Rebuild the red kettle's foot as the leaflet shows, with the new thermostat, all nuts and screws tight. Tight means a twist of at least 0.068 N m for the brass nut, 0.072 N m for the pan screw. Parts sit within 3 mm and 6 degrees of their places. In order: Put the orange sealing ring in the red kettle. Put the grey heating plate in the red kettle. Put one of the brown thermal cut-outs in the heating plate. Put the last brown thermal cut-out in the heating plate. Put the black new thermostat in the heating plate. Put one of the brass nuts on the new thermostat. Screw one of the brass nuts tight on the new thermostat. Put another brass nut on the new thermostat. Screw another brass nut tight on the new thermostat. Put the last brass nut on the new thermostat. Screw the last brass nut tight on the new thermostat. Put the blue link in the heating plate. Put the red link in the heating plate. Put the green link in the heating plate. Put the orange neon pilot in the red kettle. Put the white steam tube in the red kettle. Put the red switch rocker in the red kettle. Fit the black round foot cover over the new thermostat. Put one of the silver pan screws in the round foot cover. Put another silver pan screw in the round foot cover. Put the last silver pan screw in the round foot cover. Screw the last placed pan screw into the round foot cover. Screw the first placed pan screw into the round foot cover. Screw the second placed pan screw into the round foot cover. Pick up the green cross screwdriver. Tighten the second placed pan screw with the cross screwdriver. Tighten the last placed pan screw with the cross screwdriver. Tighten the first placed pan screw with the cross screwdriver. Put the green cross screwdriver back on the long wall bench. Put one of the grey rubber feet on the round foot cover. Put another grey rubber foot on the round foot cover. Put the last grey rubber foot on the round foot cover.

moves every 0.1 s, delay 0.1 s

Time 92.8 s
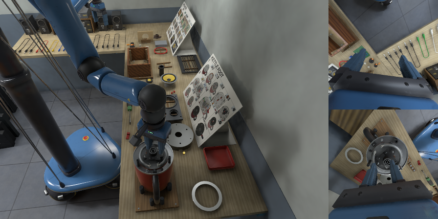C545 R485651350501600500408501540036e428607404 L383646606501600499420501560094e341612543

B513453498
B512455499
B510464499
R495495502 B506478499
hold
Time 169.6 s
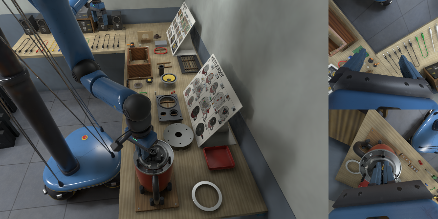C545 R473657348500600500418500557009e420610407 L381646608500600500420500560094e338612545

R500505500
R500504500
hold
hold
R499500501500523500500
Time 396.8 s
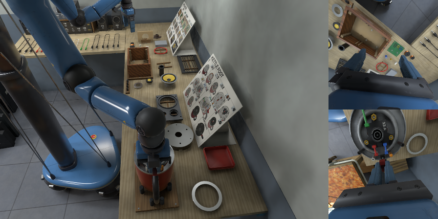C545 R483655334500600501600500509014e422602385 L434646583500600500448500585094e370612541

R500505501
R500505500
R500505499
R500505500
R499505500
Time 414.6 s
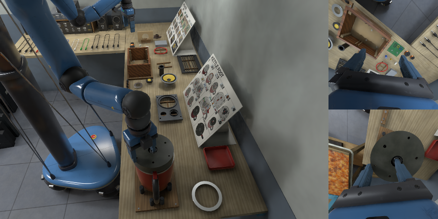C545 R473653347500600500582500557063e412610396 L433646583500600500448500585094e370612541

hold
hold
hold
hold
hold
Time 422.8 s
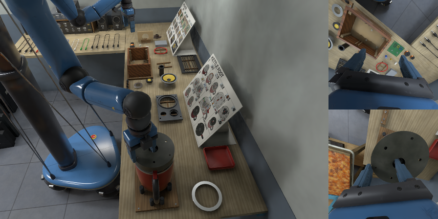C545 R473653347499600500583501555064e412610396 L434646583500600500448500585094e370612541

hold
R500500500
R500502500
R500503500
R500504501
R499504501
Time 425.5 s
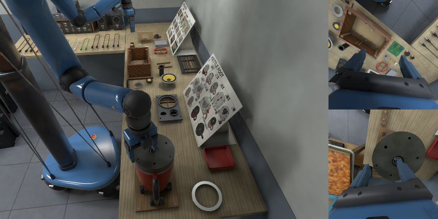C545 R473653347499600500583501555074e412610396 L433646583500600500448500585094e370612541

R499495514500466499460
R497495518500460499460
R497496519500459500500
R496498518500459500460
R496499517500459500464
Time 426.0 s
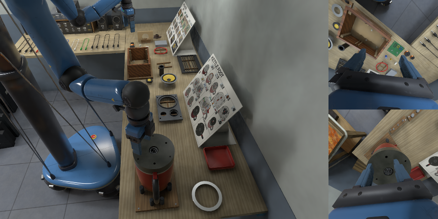C545 R472651356500600499532501595050e409612400 L433646583500600500448500585094e370612541

R496500518500459500500
R495500519500459501500
R494500519501459501500
R494500519501459500500
R490503523500458500500
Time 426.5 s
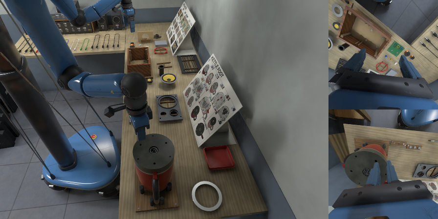C545 R469651366500600500455500589021e405615405 L434646583500600500448500585094e370612541

R485507527500459500500
R482514526500465500500
R482523522500472500500
R487535513500483500500
R494545505501494500500
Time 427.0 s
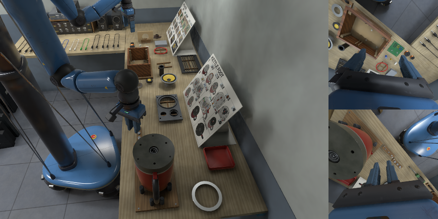C545 R461659379500600499410500544021e393618414 L433646583500600500448500585094e370612541

R498549501501498500500
R500550500
R499550500
R499549501499499500500
R499546501
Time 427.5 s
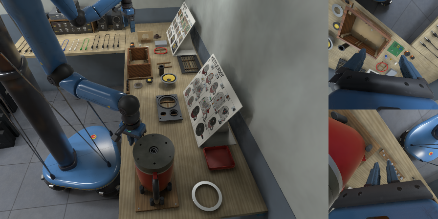C545 R460687379499600500408499540021e389619416 L434646583500600500448500585094e370612541

R499539501
R500523500500500499500
hold
hold
R499499500
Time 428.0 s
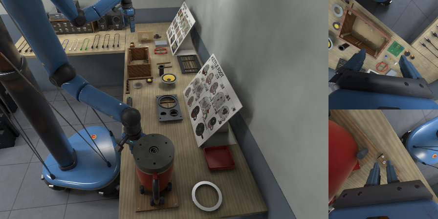C545 R460701380500600500408500539021e392619415 L434646583500600500448500585094e370612541

hold
hold
R499507500
R499513501
R499513501
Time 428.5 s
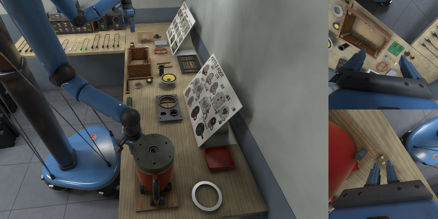C545 R459703380500600500408500539021e392619415 L433646583500600500448500585094e370612541

R500510500
R500505500
R500501500
hold
R500500500500500500479
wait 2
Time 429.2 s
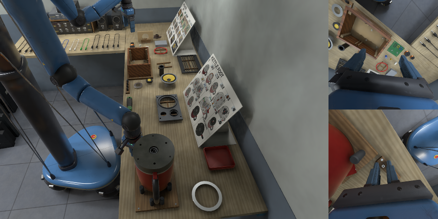C545 R459707380500600500408500539021e393618414 L433646583500600500448500585094e370612541

hold
hold
hold
hold
hold
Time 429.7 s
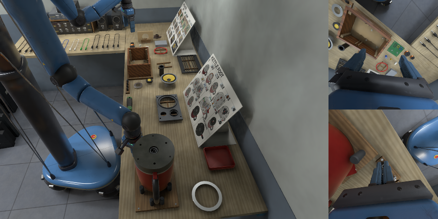C545 R459707380500600500408500539007e393618414 L433646583500600500448500585094e370612541

R500481500
R500462500
R500454500
R501452500500499500500
R502451499
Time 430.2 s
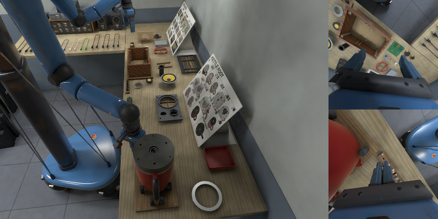C545 R459693380500600500408500539007e389619416 L434646583500600500448500585094e370612541

R505452497501498501500
R511454494501493501500
R517455491500488501500
R520455490500486500500
R521457489500484500500
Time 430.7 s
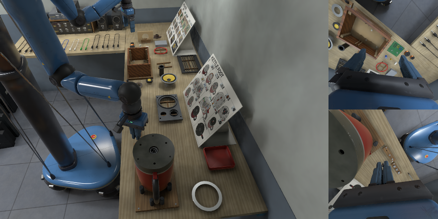C545 R464667378500600500404500529007e394618414 L433646583500600500448500585094e370612541

R524463487500479501500
R527471486500473501500
R524484487500467500500
R518496490500463499500
R511504494500463499500
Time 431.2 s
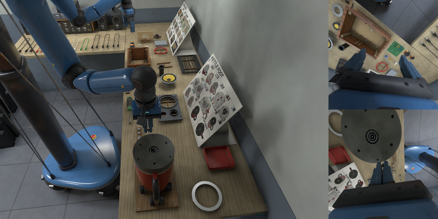C545 R477649371499600500401499483007e409614406 L434646583500600500448500585094e370612541

R505508497500468500500
R501506500500481500500
hold
hold
R500500500500500500500
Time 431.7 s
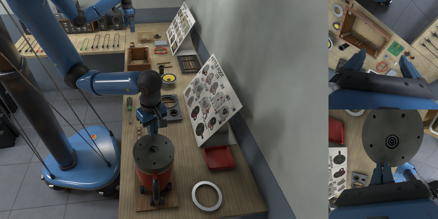C545 R480652369500600500419500441007e412613405 L433646583500600500448500585094e370612541

hold
hold
R499501500
R499503500
R500505500
R500505500
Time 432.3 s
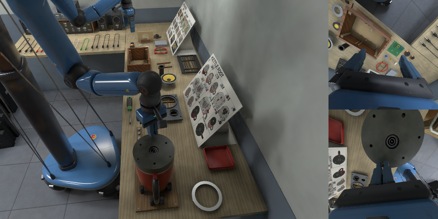C545 R480653369500600500419500441007e411613405 L433646583500600500448500585094e370612541

R500505500
R500505500
hold
hold
hold
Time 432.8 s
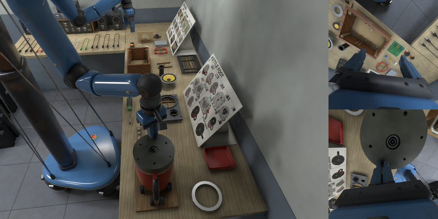C545 R480655369500600500419500441007e411613405 L433646583500600500448500585094e370612541

hold
R500501500500525500500
R500501500500549500500
R500501500500557500500
R500501500500558500500
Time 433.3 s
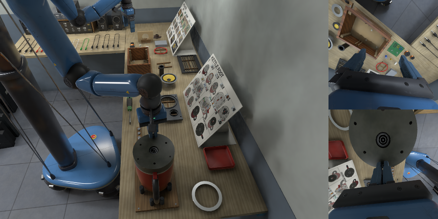C545 R480655369500600500401500485007e411613405 L433646583500600500448500585094e370612541

R500501500500558500500
R500501500500558500500
R500501500500559500500
R499501500500559500500
R499501500500558500500
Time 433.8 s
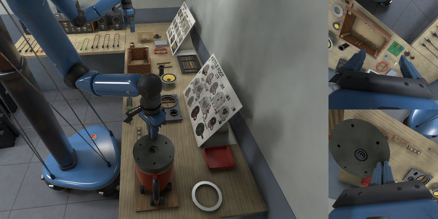C545 R481655369500600500443500582007e411613405 L433646583500600500448500585094e370612541

R499501500500558500500
R500501500500558500500
R500501500500558500500
R499501500500558500500
R499501500501559500500
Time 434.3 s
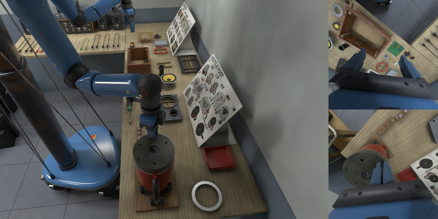C545 R481655369500600499548501588007e411613405 L433646583500600500448500585094e370612541

R499501500501558500500
R499501500500558500500
R500501500500558500500
R500501500500558500500
R500501500500557500500
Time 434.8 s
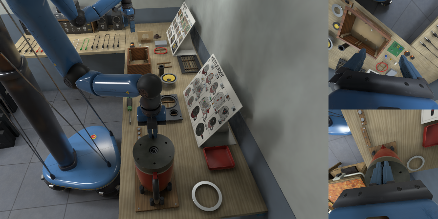C545 R480655369500600500600500495007e411613405 L433646583500600500448500585094e370612541

R500501500500557500500
R500501500500558500500
R500501500500558500500
R500501500500558500500
R500501500500554500500
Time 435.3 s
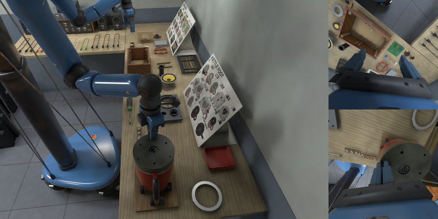C545 R480655369500600500540500408007e411613405 L433646583500600500448500585094e370612541

R500501500500534500500
hold
hold
hold
R500501500500500500514
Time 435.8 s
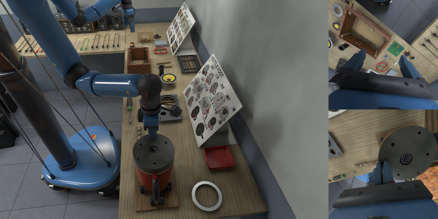C545 R480655369500600500500500400007e411613405 L433646583500600500448500585094e370612541

R500501500500500500506
hold
hold
R500496500
R500488500
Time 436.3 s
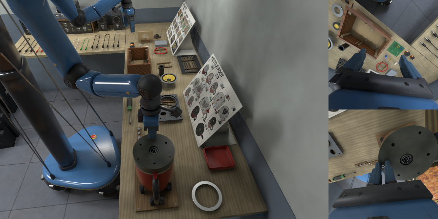C545 R480655369500600500500500400013e411613405 L434646583500600500448500585094e370612541

R500486500
hold
hold
hold
hold
R501497502500481500507
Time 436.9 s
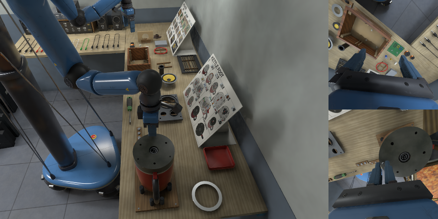C545 R480651369500600500500500400013e412613405 L433646583500600500448500585094e370612541

R501494505500462500500
R499494507500456500500
R495496509500455500500
R491499511500455500500
R487503512500457500500
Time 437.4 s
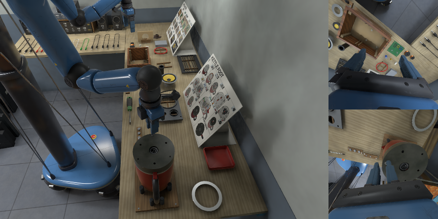C545 R480649372500600500559500419020e411613406 L434646583500600500448500585094e370612541

R483515514500461500500
R480528515500466500500
R481539513501474500500
R484547510501482500500
R485551509500485500500
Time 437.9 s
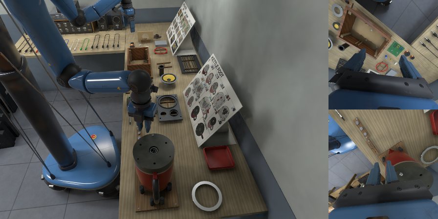C545 R471661380500600500597500476020e399617412 L433646583500600500448500585094e370612541

R485551510500486500500
R484550510500486500500
R483549509500486499500
R484547508500488499500
R488542507500491500500
